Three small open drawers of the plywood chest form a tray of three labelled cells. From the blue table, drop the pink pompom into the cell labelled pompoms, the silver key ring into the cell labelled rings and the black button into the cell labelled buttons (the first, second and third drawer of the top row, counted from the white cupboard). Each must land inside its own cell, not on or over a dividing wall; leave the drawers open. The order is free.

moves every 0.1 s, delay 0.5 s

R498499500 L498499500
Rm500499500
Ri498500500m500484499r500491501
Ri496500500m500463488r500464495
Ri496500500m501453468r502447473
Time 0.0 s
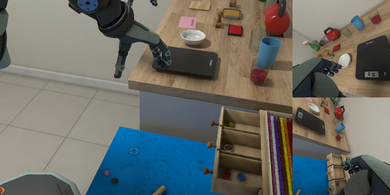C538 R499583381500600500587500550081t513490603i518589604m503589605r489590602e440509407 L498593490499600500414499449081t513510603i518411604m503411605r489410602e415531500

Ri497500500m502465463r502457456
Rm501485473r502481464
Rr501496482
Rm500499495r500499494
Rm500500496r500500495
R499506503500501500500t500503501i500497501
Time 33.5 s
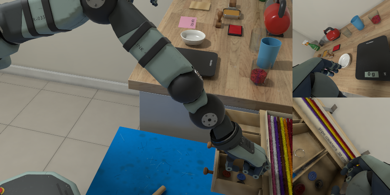C538 R560638360507600498597492477018t513518591i514560592m505537559r491534552e480552390 L498593490499600500414499449081t513510603i518411604m503411605r489410602e415531500

R462485511e483477514
R468488509501500501500e485482510
R477490506
R486494504
R493497502
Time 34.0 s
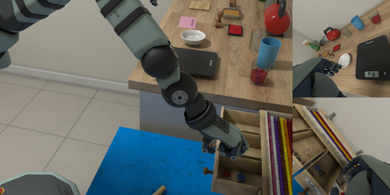C538 R544627364508600498597492477020t513516591i514562592m505536562r491534555e473537397 L498592490499600500414499449081t513510603i518411604m503411605r489410602e415531500

hold
hold
R499499500
hold
hold
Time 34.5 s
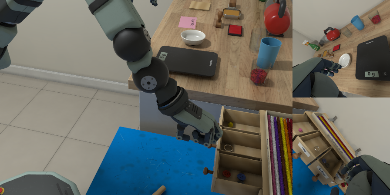C538 R532623367507600498597493477020t513516591i514562592m505536562r491534555e466528402 L498593490499600500414499449081t513510603i518411604m503411605r489410602e415531500

hold
hold
hold
hold
hold
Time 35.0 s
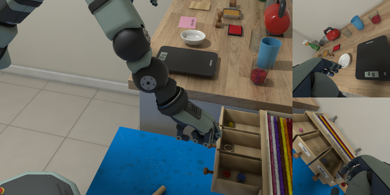C538 R532623367507600498597493477020t513516591i514562592m505536562r491534555e466527402 L498593490499600500414499449081t513510603i518411604m503411605r489410602e415531500

hold
hold
hold
hold
hold
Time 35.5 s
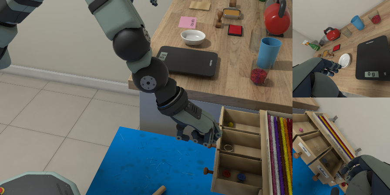C538 R532623367507600498597493477020t513516591i514562592m505536562r491534555e466528402 L498593490499600500414499449081t513510603i518411604m503411605r489410602e415531500

done
